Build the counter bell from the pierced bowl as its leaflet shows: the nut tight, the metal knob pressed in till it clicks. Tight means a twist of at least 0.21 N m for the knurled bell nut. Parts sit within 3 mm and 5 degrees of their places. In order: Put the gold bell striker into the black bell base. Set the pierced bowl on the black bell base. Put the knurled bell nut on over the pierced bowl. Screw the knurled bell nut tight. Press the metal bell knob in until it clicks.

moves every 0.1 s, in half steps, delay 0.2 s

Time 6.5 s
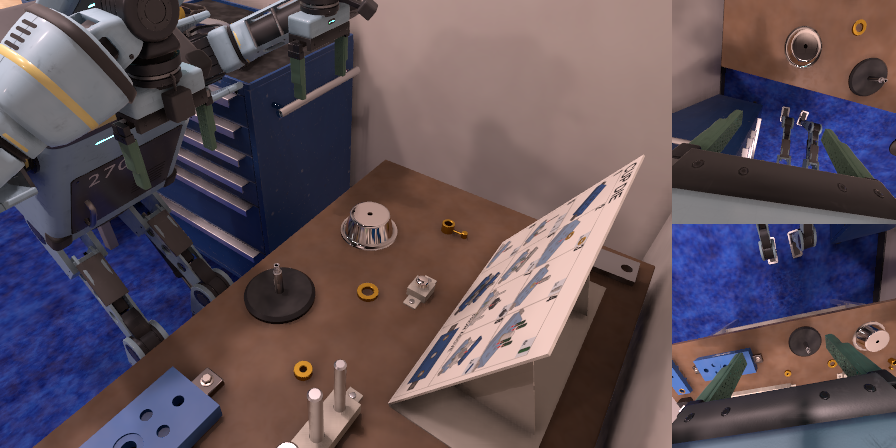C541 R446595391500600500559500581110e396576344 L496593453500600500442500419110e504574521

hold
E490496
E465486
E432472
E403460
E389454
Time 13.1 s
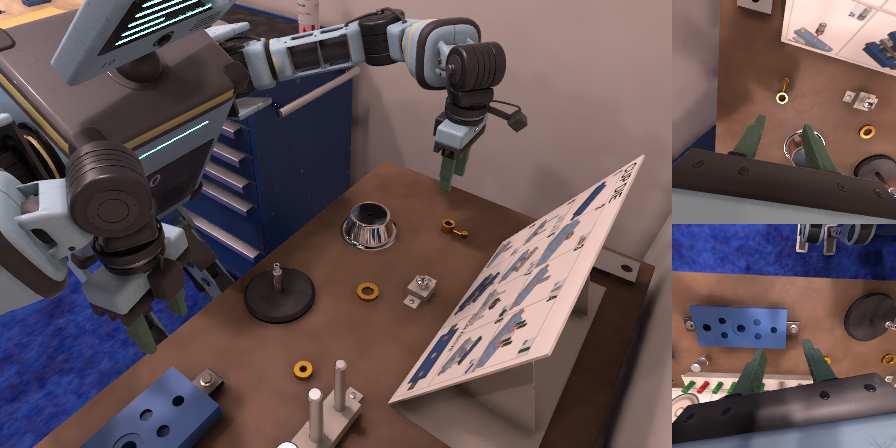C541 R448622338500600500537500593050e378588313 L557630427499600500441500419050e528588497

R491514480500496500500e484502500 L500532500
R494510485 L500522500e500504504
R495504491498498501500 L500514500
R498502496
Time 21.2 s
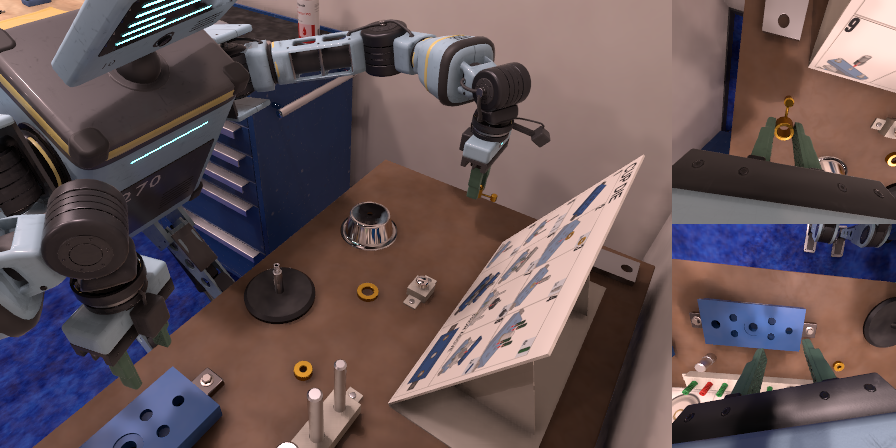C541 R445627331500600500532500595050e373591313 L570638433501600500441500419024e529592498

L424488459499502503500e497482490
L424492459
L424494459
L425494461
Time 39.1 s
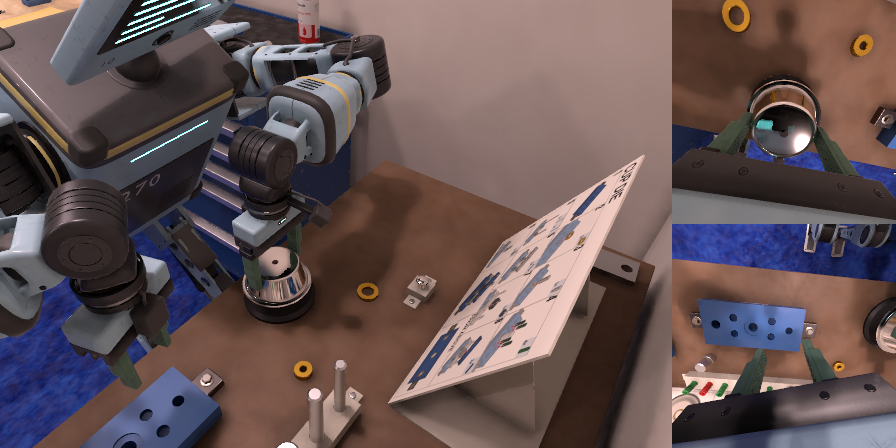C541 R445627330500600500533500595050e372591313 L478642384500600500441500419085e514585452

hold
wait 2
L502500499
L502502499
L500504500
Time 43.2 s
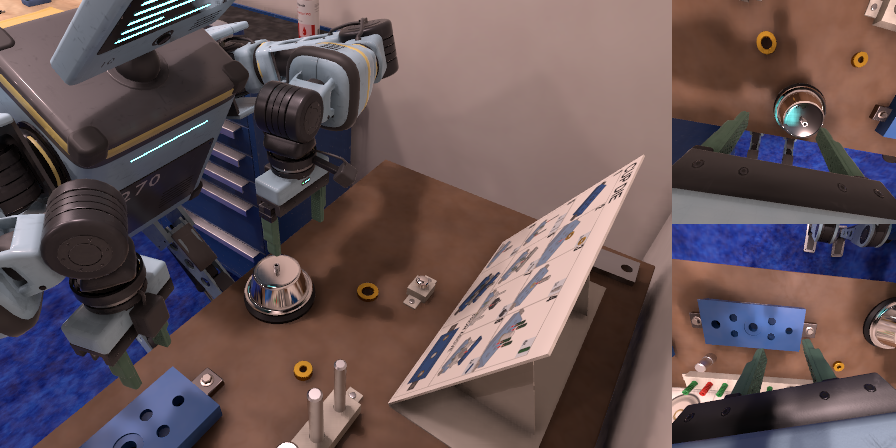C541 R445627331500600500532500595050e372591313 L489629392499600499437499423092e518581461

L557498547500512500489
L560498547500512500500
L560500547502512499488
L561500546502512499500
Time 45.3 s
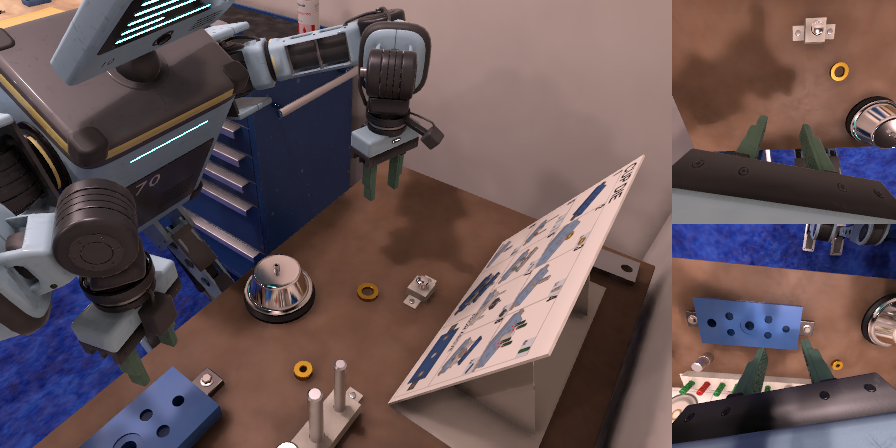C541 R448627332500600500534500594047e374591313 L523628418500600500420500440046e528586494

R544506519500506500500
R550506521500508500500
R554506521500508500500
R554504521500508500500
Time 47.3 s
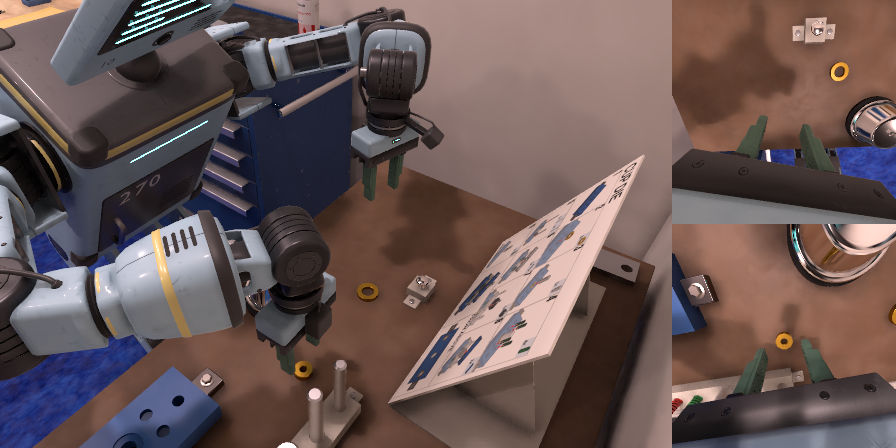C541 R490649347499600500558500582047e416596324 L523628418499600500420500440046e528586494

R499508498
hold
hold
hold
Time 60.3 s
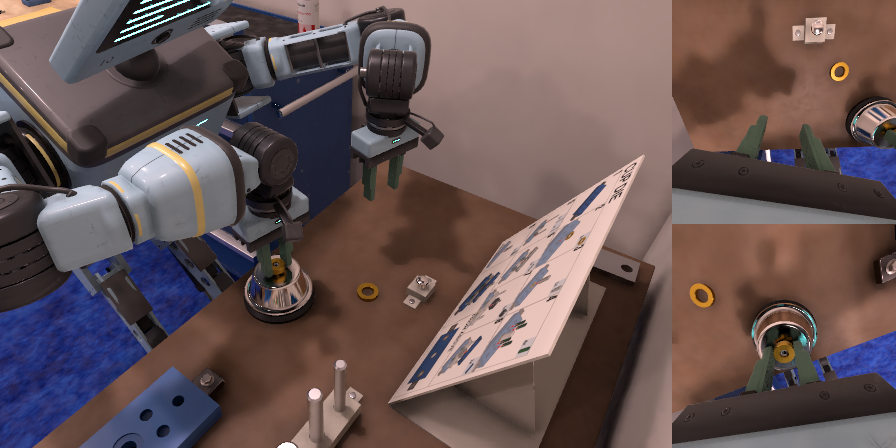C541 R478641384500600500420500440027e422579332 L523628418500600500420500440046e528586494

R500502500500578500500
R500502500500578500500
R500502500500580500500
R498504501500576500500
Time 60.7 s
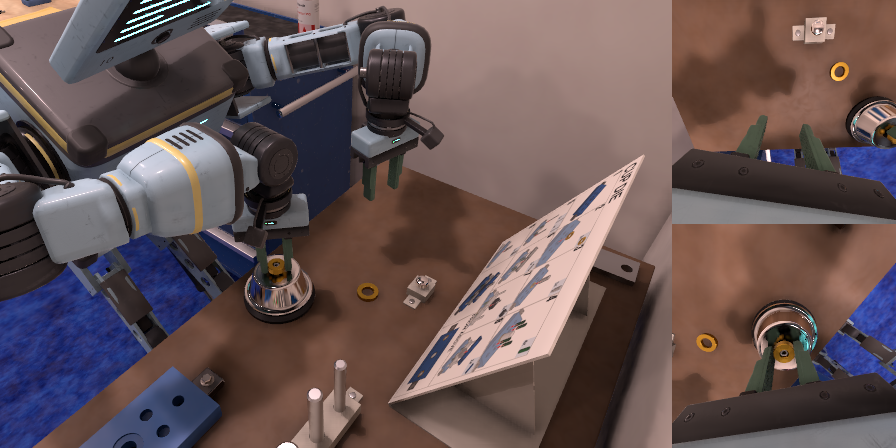C541 R478641384500600500400500494027e421577333 L523628418500600500420500440046e528586494

R500504500500550500500
hold
hold
hold
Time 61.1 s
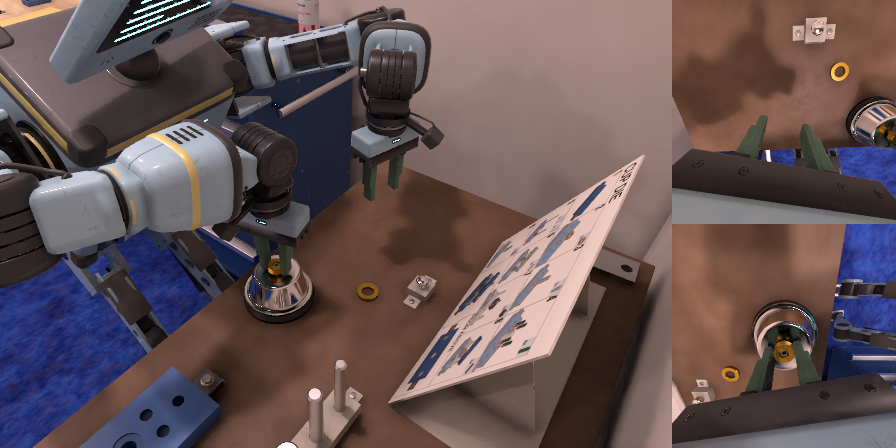C541 R478641384500600499410500543027e421575334 L523628418500600500420500440046e528586494

R500500500500500500515
hold
hold
hold
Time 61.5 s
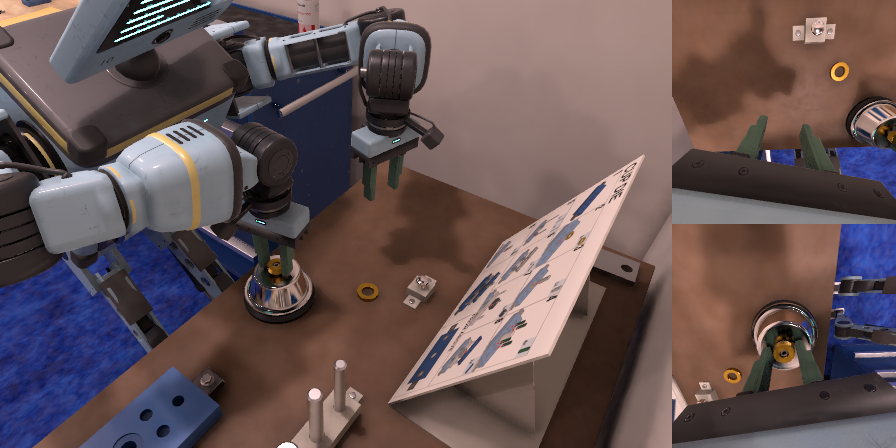C541 R478641384500600499411500545039e421575334 L523628418499600500420500440046e528586494

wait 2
R500500500500480500500
R500500500500442500500
R500500500500412500500
R501500502500400500500
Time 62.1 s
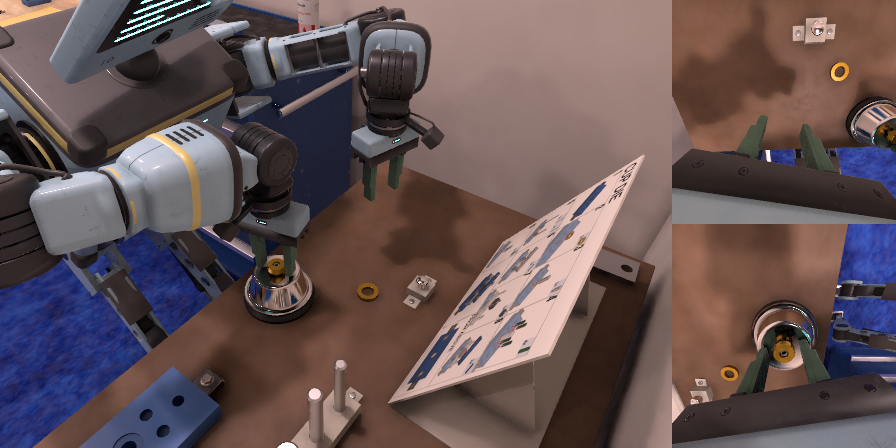C541 R478641384500600500406500534042e421575334 L523628418499600500420500440046e528586494

R501500502500400500500
R500500500500400500500
R500500500500400500500
R500502500498398501500
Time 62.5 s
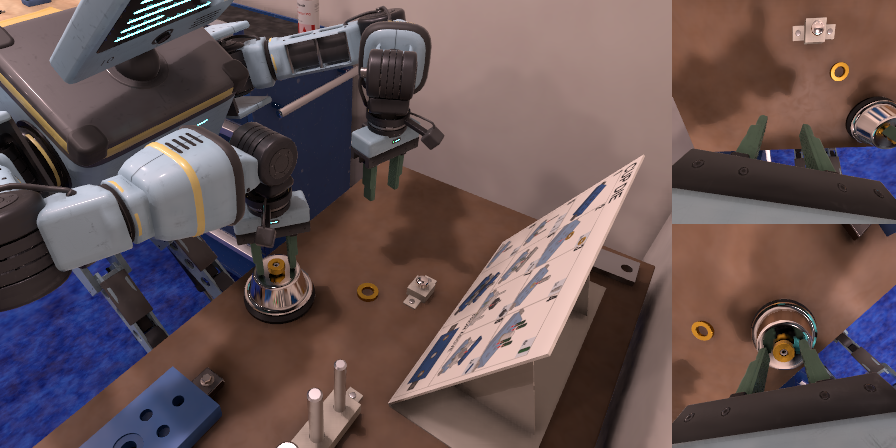C541 R478641384500600500407500463042e422580332 L523628418499600500420500440046e528586494

R500500500500398500500
R500500500500400500500
R500500500500400500500
R500500500500398500500
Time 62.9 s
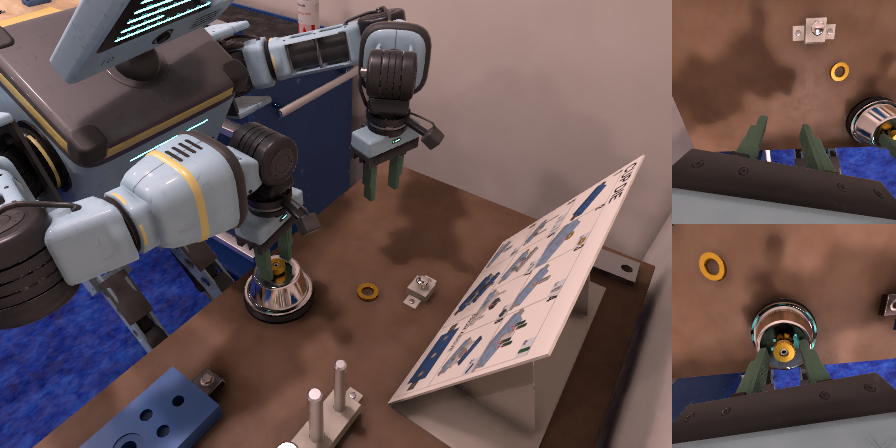C541 R478641384500600500457500410042e422584331 L523628418499600500420500440046e528586494

R501500502500398500500
R500502500500400500500
R500502500500400500500
R500500500500400500500
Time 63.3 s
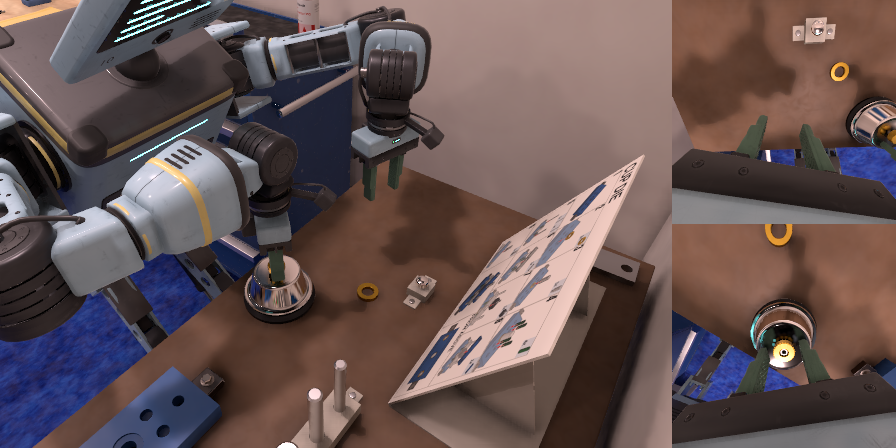C541 R478641384500600500530500405042e423588330 L523628418499600500420500440046e528586494

R500498500498398501500
R500500500498424501500
R500500500500466500500
hold
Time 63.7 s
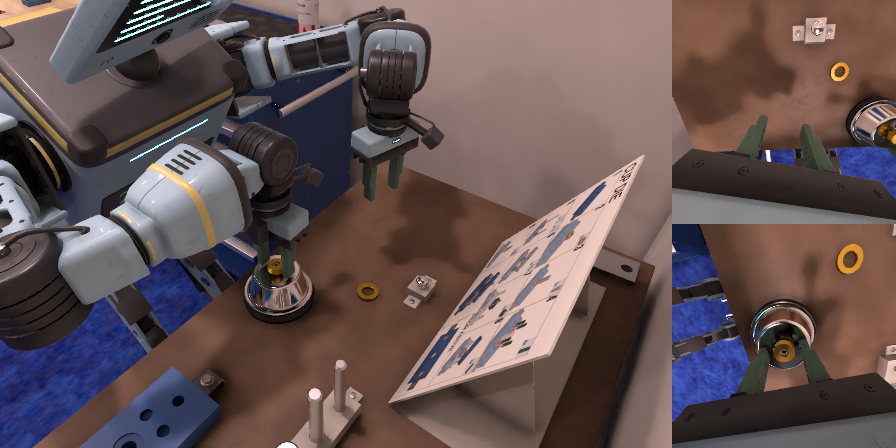C541 R478641384500600499586500449042e424592330 L523628418499600500420500440046e528586494

hold
hold
R500500500500500500493
hold
R500500500500500500493
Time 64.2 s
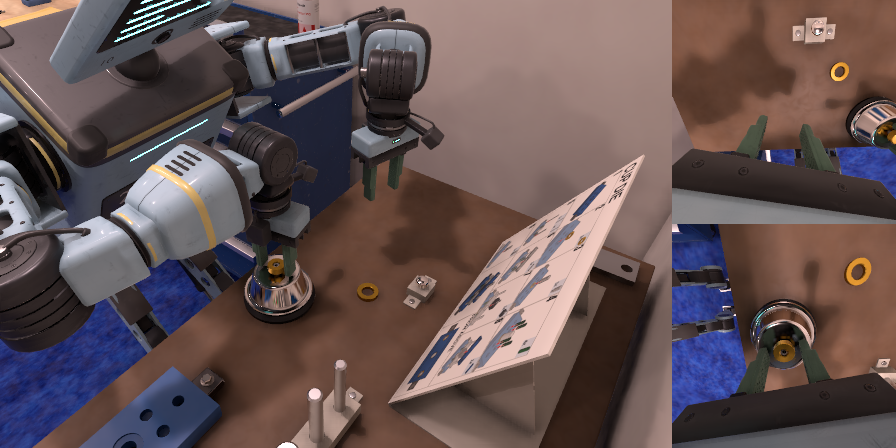C541 R478641384500600500590500456042e424592330 L523628418499600500420500440046e528586494

R500500500500500500493
R500500500500500500493
R500500500500500500493
hold
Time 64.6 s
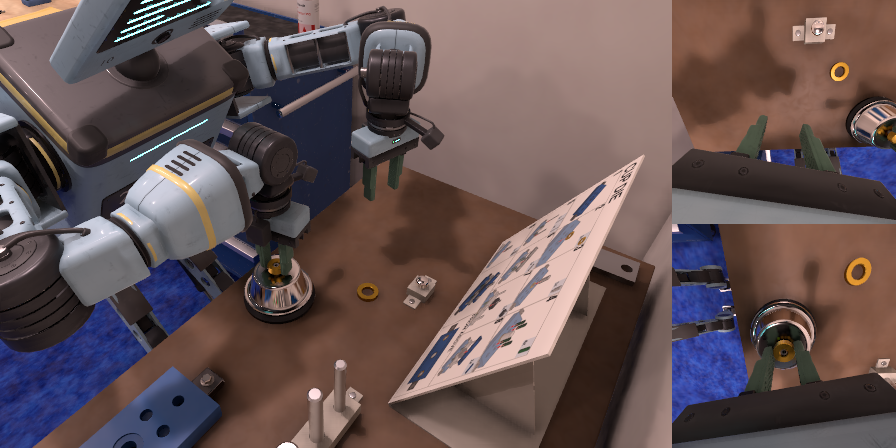C541 R478641384500600500590500456027e424592330 L523628418499600500420500440046e528586494

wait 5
R500500500500508500500
R500500500500536500500
R500500500500564500500
R500500500500578500500
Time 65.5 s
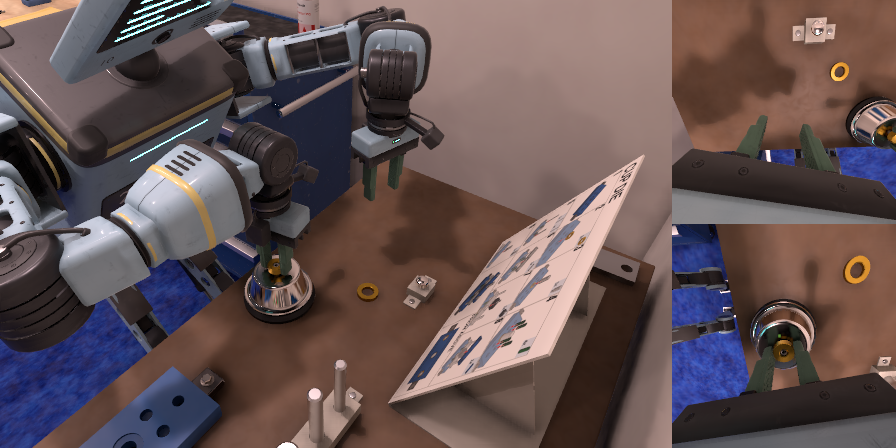C541 R478641384500600500587500451027e424592330 L523628418499600500420500440046e528586494

R500500500500582500500
R500500500500582500500
R500500500500580500500
R500500500500580500500
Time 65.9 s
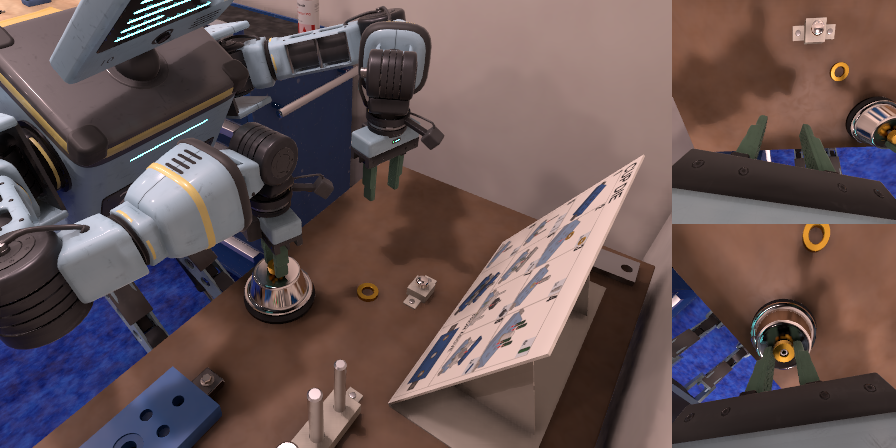C541 R478641384500600500546500411027e424591330 L523628418499600500420500440046e528586494

R500500500500580500500
R500500500500580500500
R500500500500580500500
R500500500500582500500
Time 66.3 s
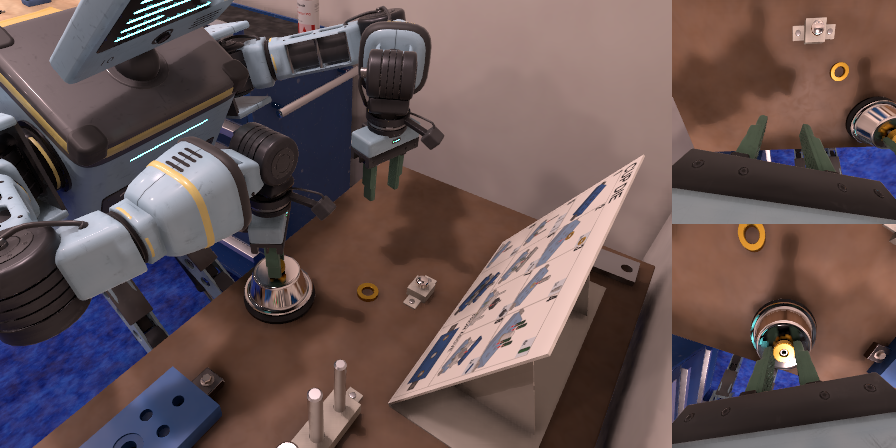C541 R478641384500600500489500401027e423590330 L523628418499600500420500440046e528586494

R500500500499582498500
R500500500499580498500
R500500500500580500500
R500500500500580500500
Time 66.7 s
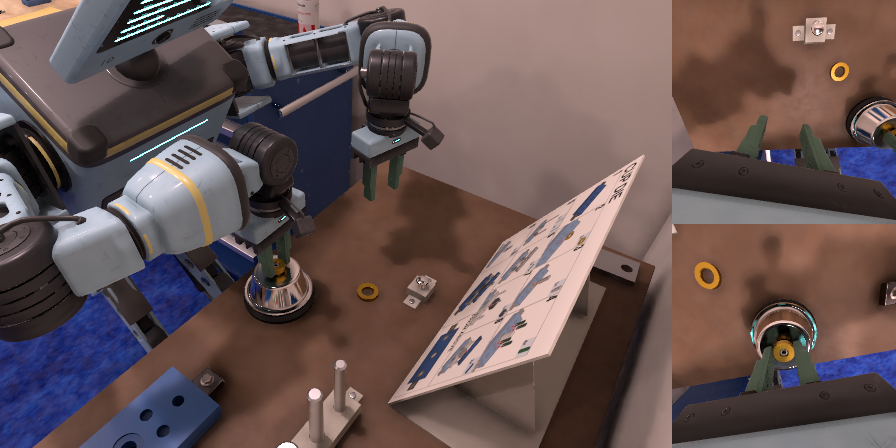C541 R478641384500600500435500424027e423588330 L523628418499600500420500440046e528586494

R500500500500580500500
R500500500500582500500
R500500500500582500500
R500500500500580500500
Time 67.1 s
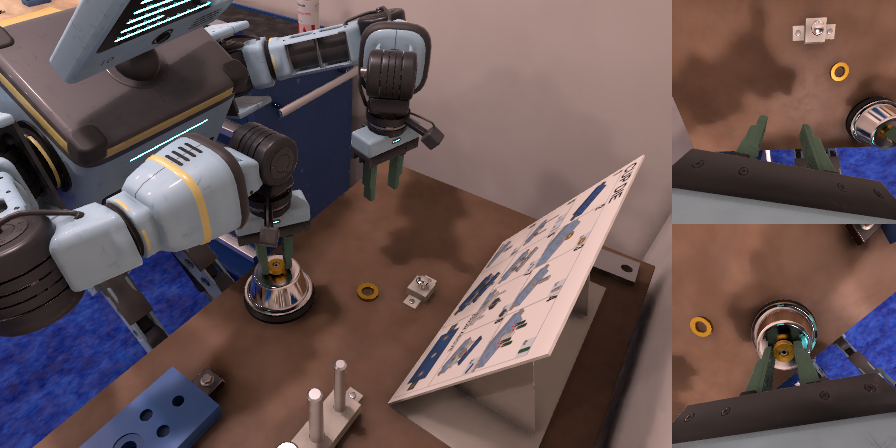C541 R478641384500600499403500474027e423587331 L523628418499600500420500440046e528586494

R500500500500580500500
R500500500500574500500
R500500500500544500500
hold
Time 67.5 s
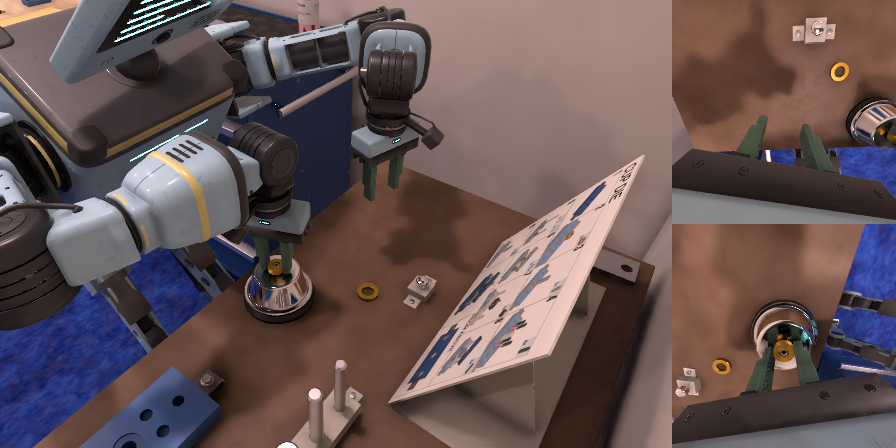C541 R478641384500600500405500533027e423585331 L523628418499600500420500440046e528586494

R500500500500502500500
hold
hold
R500500500500500500515
hold
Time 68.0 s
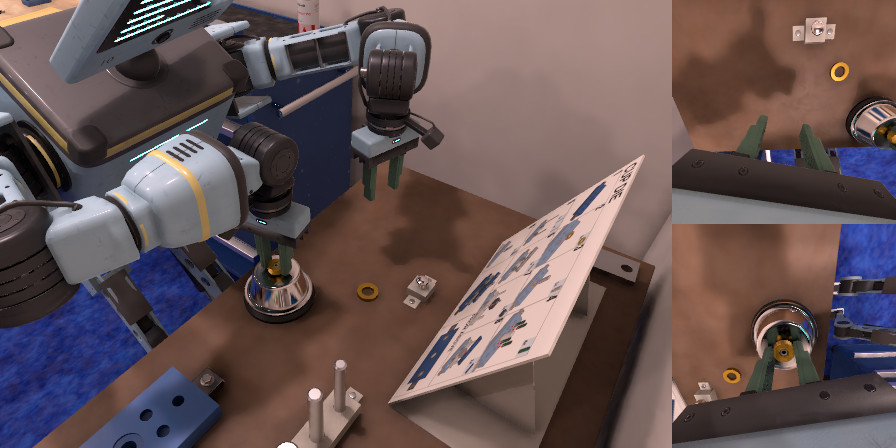C541 R478641384500600500410500544027e423584331 L523628418499600500420500440046e528586494

hold
hold
hold
hold
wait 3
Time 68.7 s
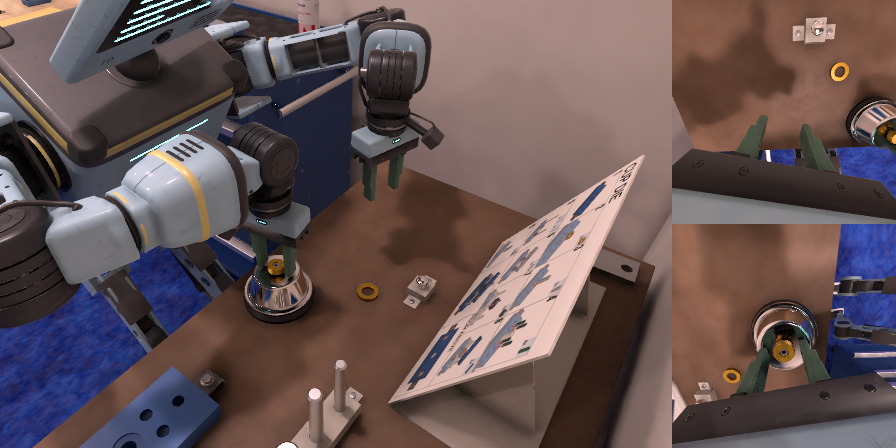C541 R478641384500600500410500544042e423584331 L523628418499600500420500440046e528586494

R500500500500490500500
R500500500500454500500
R500500500500418500500
R500500500500402500500
R500500500500400500500
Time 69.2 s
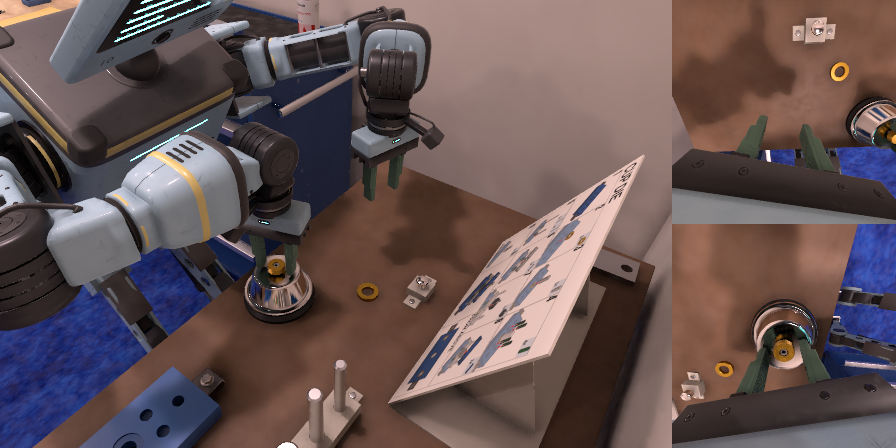C541 R478641384500600500403500523042e423585331 L523628418499600500420500440046e528586494

R500500500500400500500
R500500500500400500500
R500500500500398500500
R500500500500398500500
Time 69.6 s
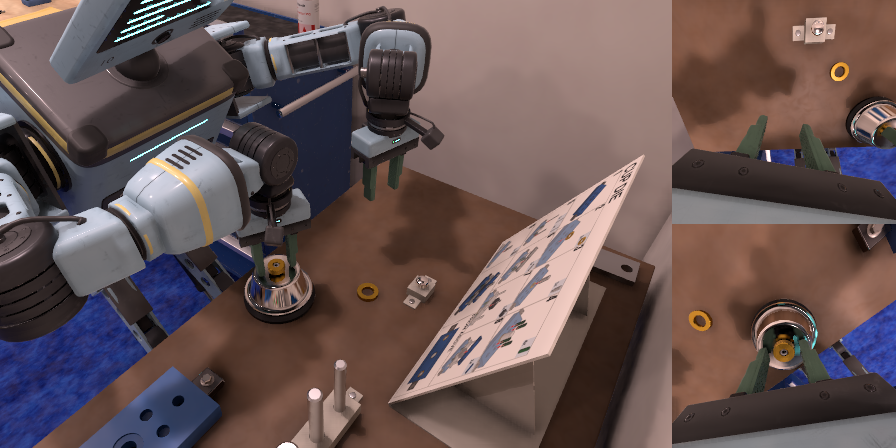C541 R478641384500600500413500451042e423588330 L523628418499600500420500440046e528586494

R500500500500400500500
R500502500500400500500
R500500500500400500500
R500500500500398500500
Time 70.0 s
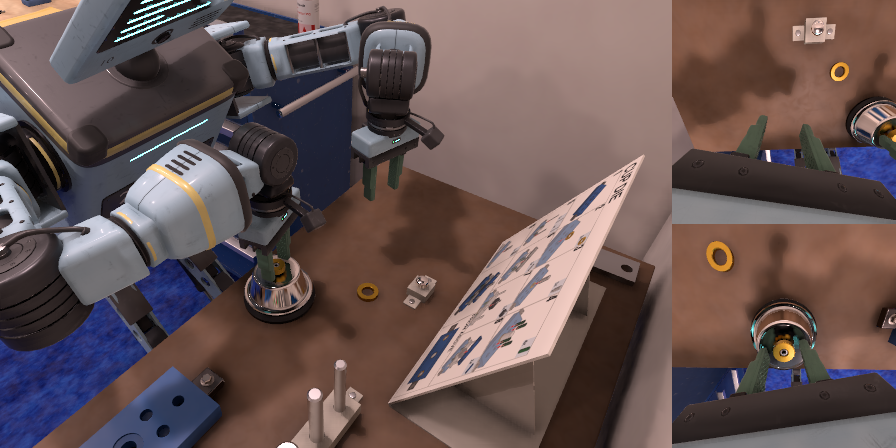C541 R478641384500600500469500405042e424592330 L523628418499600500420500440046e528586494

R500500500500398500500
R500500500500400500500
R500500500500400500500
R500500500500398500500
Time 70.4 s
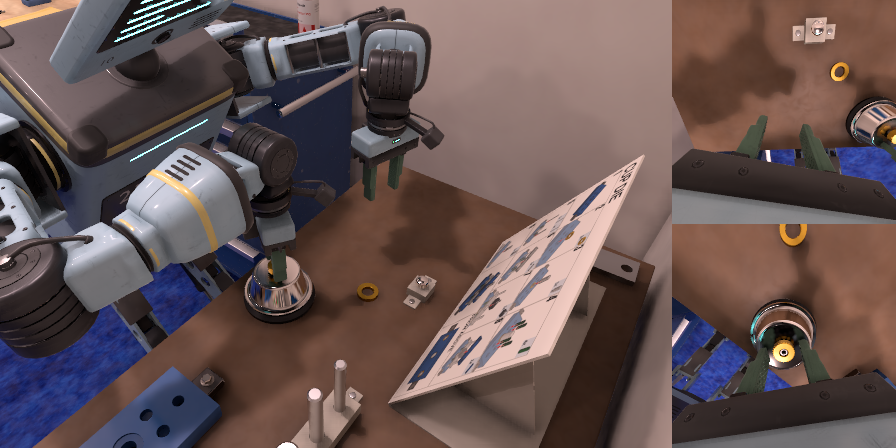C541 R478641384500600500542500409042e424595330 L523628418499600500420500440046e528586494

R500500500500414500500
R501500502500454500500
R501500502500486500500
hold
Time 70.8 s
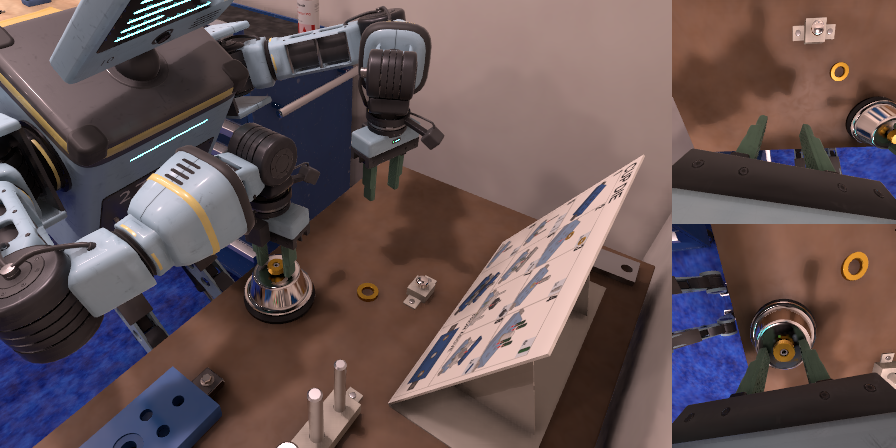C541 R478641384500600500589500454042e424597330 L523628418499600500420500440046e528586494

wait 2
R499500498500500500493
hold
R500500500500500500493
hold
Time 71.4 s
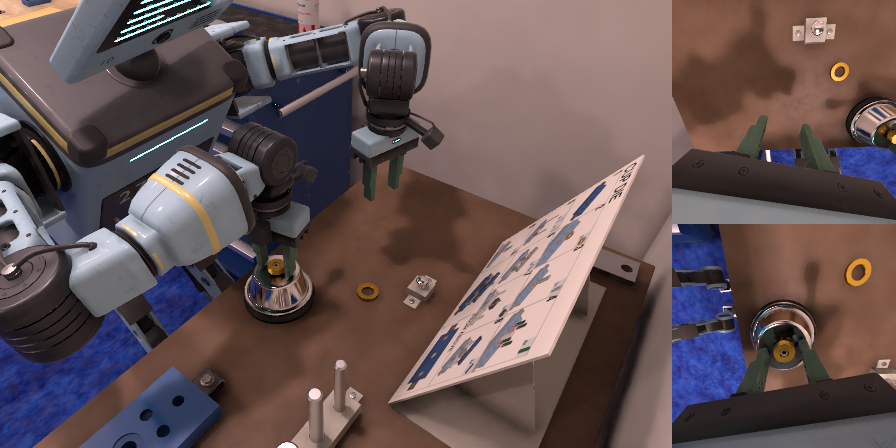C541 R478641384500600500590500456036e425597330 L523628418499600500420500440046e528586494

R500500500500500500493
hold
R500500500
hold
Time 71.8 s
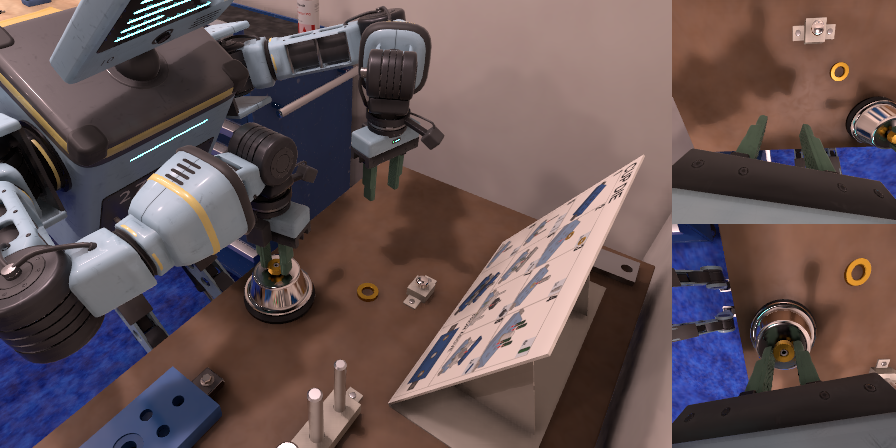C541 R478641384500600500590500456027e425597330 L523628418499600500420500440046e528586494

R500500500500500500493
R500500500500500500504
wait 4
R500500500500512500500
R500500500500542500500
R500500500500566500500
R500500500500576500500
R500500500500578500500
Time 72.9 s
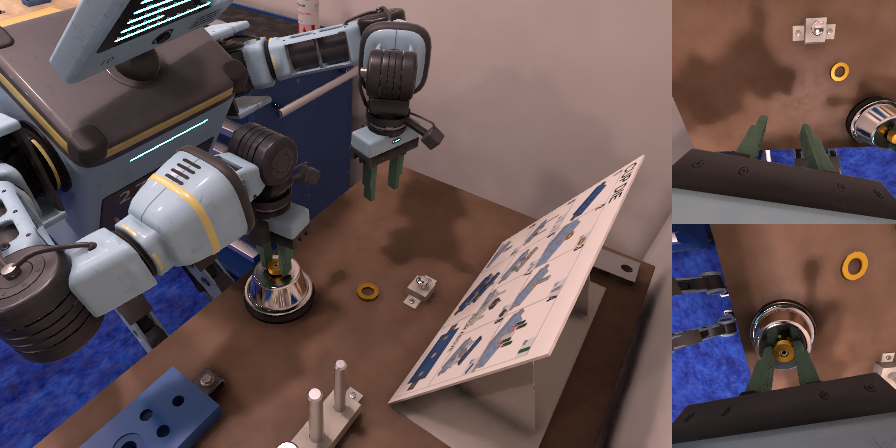C541 R478641384500600500583500444027e424597330 L523628418499600500420500440046e528586494

R500500500500578500500
R500500500500576500500
R500500500500576500500
R500500500500578500500
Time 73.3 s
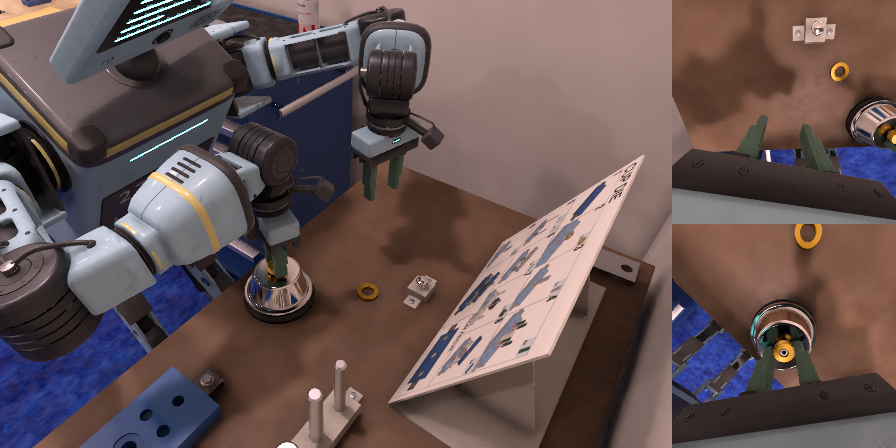C541 R478641384500600500540500408027e424596330 L523628418499600500420500440046e528586494

R500500500500578500500
R500500500500578500500
R500500500500578500500
R500500500500566500500
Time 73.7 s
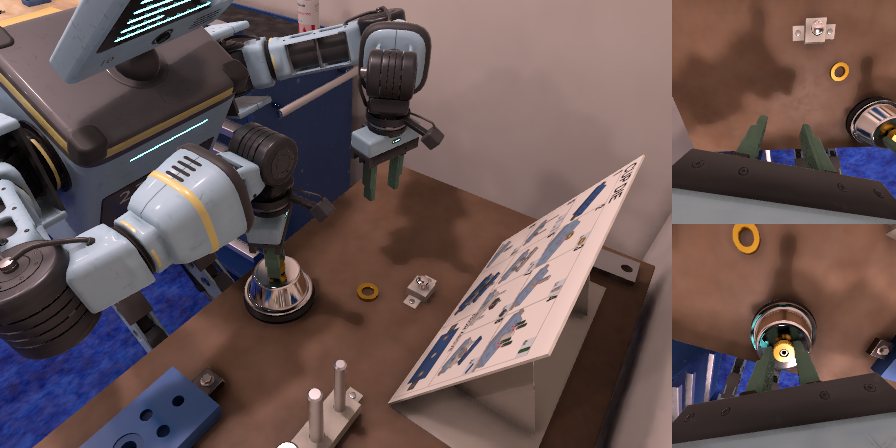C541 R478641384500600500484500401027e424596330 L523628418499600500420500440046e528586494

R500500500500536500500
hold
hold
R500500500500500500515e505524502
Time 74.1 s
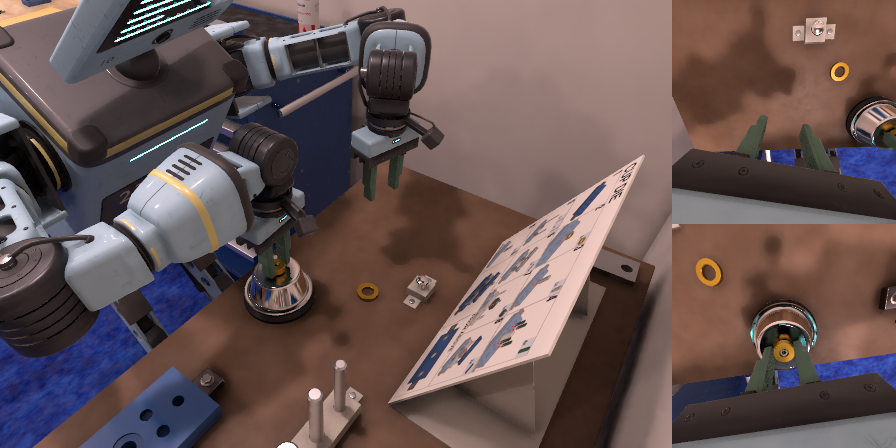C541 R478641384500600500443500418027e424595330 L523628418499600500420500440046e528586494

Re505524502
hold
hold
hold
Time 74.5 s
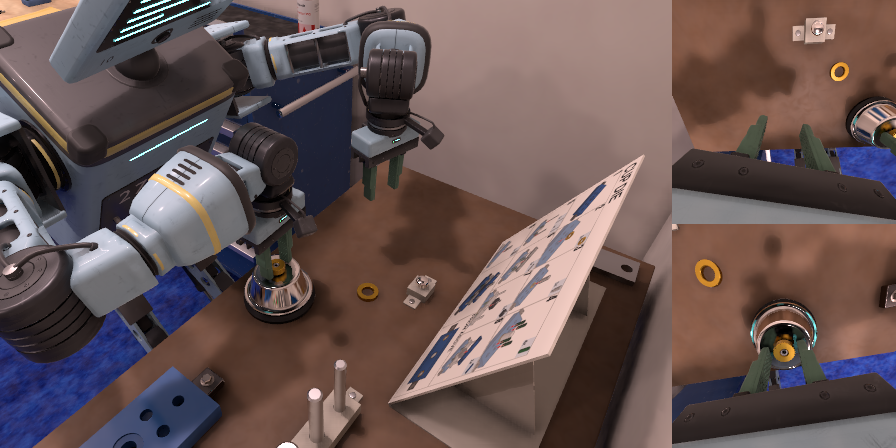C541 R478641384500600500442500418042e425598330 L523628418500600500420500440046e528585494

R500500500500500500493
hold
R500500500500500500493
hold
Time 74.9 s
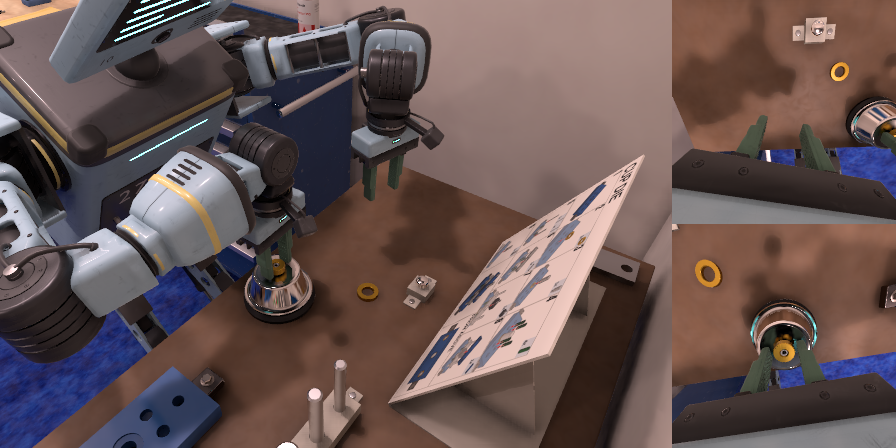C541 R478641384500600500442500418035e425598330 L523628418499600500420500440046e528585494

R500500500500500500493
hold
R500500500500500500493
R500500500500500500504
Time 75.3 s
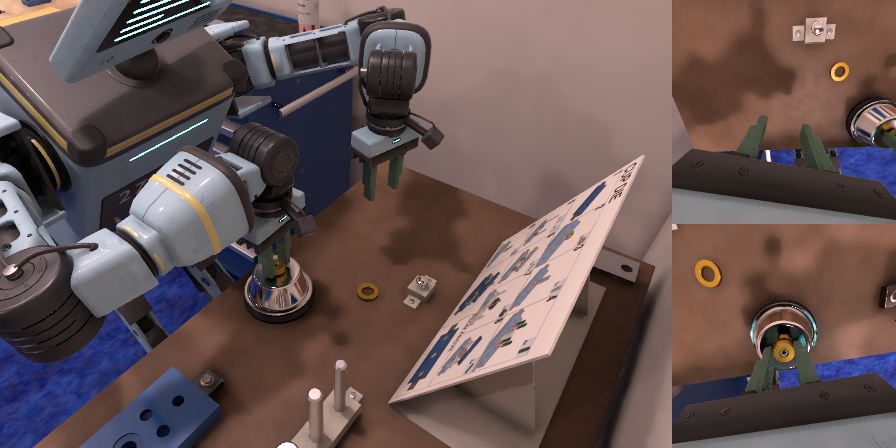C541 R478641384500600500442500418027e425598330 L523628418499600500420500440046e528585494

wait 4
R500500500500504500500
R500500500500516500500
R500500500500526500500
R500500500500530500500
R500500500500532500500
R500500500500532500500
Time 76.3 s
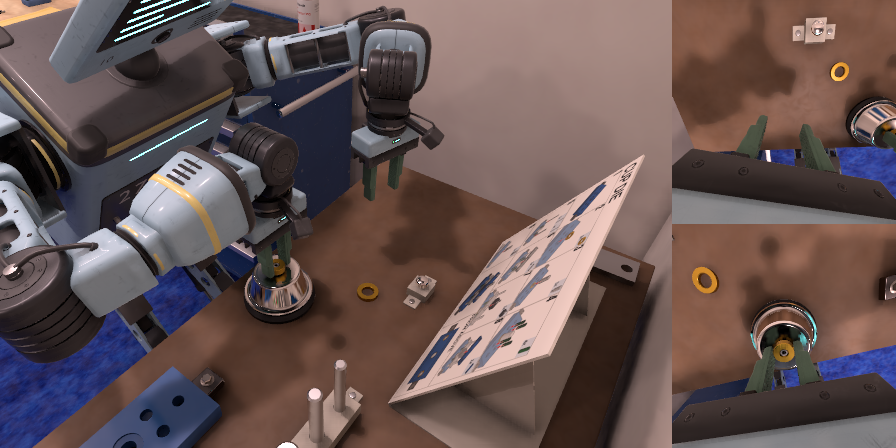C541 R478641384500600500434500425027e425598330 L523628418499600500420500440046e528585494

R500500500500532500500
R500500500500532500500
R500500500499530498500
R500500500499530498500
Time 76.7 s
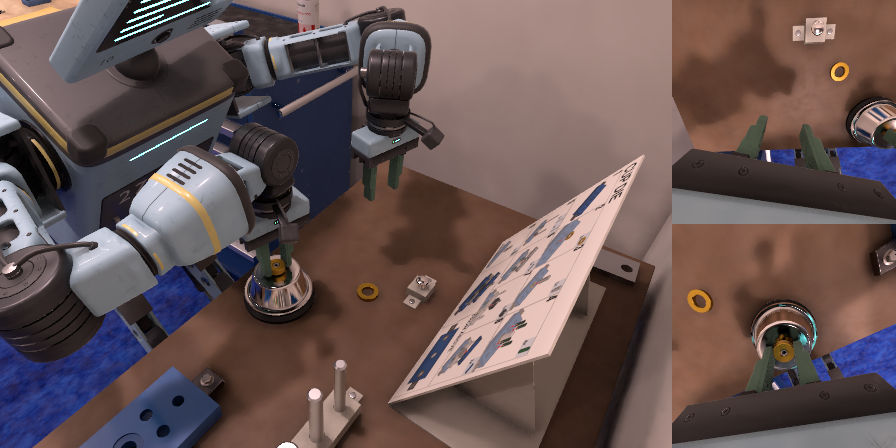C541 R478641384500600500418500442027e425597330 L523628418499600500420500440046e528585494

R500500500500532500500
R500500500500532500500
R500500500500530500500
R500500500500530500500
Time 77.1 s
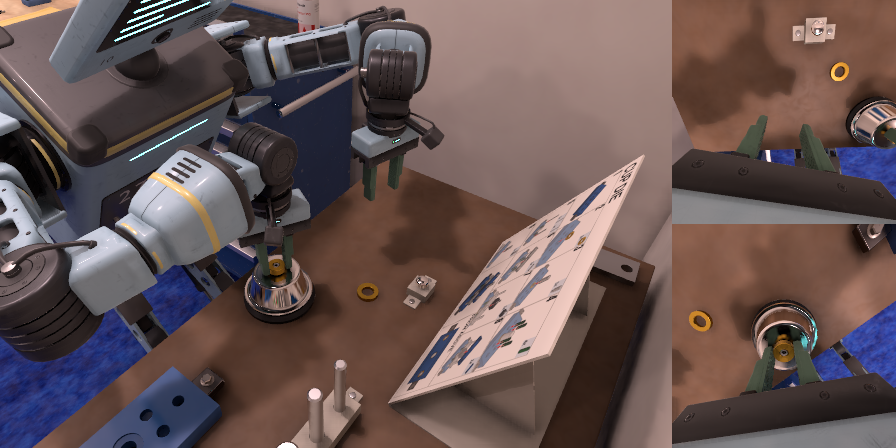C541 R478641384500600499407500463027e425597330 L523628418499600500420500440046e528585494

R500500500500532500500
R500500500500532500500
R500500500500530500500
R500500500500530500500
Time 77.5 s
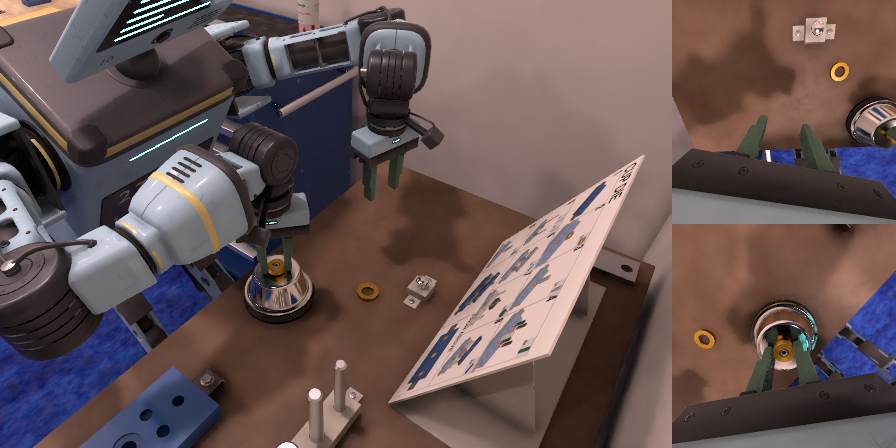C541 R478641384500600499401500485027e425596330 L523628418499600500420500440046e528585494

R500500500500526500500
R500500500500514500500
hold
hold
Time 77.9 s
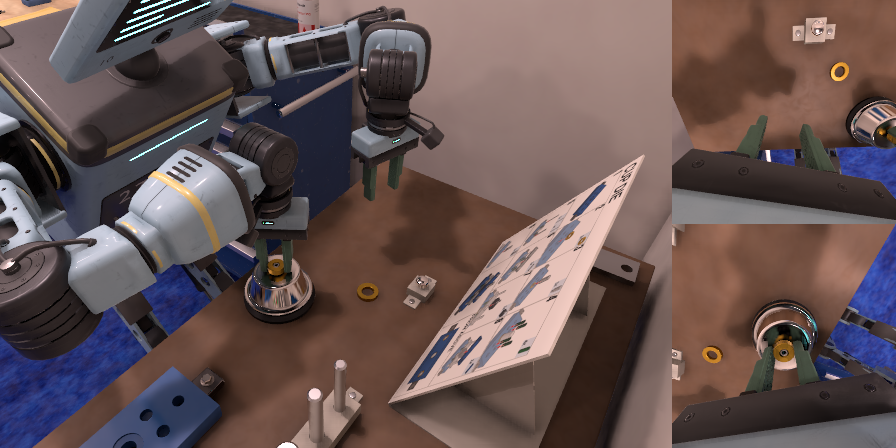C541 R478641384500600499400500507027e425596330 L523628418499600500420500440046e528585494

R500500500500500500515
hold
hold
hold
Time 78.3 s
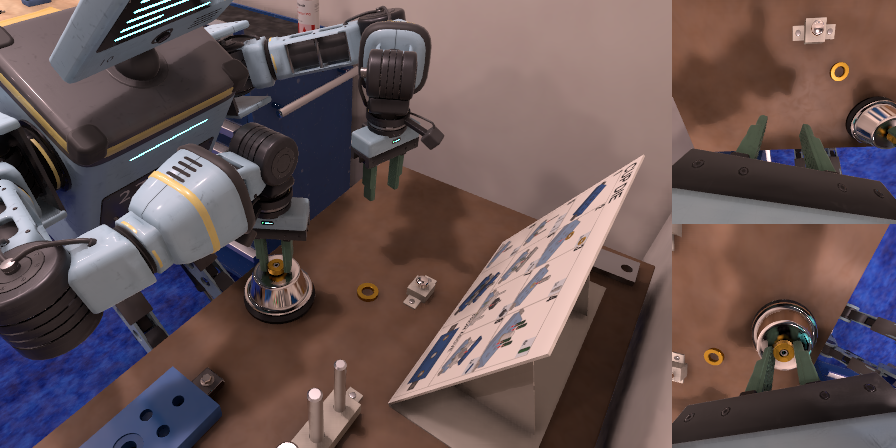C541 R478641384500600499400500509034e425596330 L523628418499600500420500440046e528585494

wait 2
R500500500500484500500
R500500500500446500500
R500500500500414500500
R500500500500402500500
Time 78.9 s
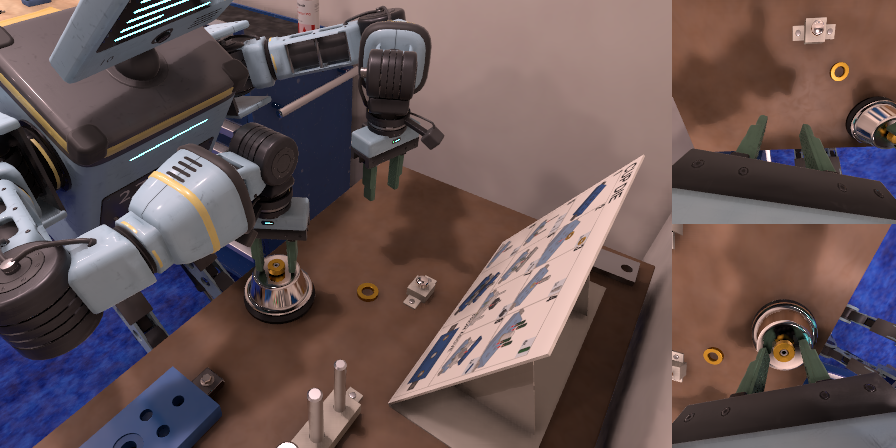C541 R478641384500600499400500504042e425596330 L523628418499600500420500440046e528585494

R500500500500400500500
R500500500498398501500
R500500500498398501500
R501500502501400502500
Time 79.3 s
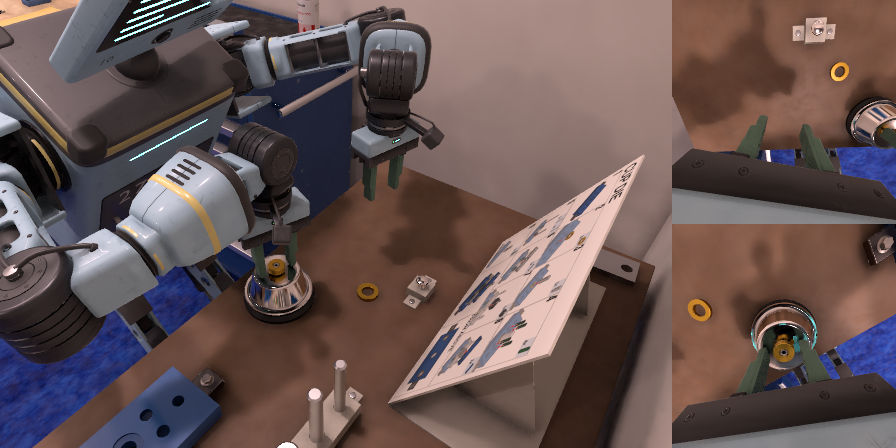C541 R478641384500600499420500440042e425598330 L523628418499600500420500440046e528585494

R501500502501400502500
R500500500500398500500
R500500500500398500500
R499500498500400500500
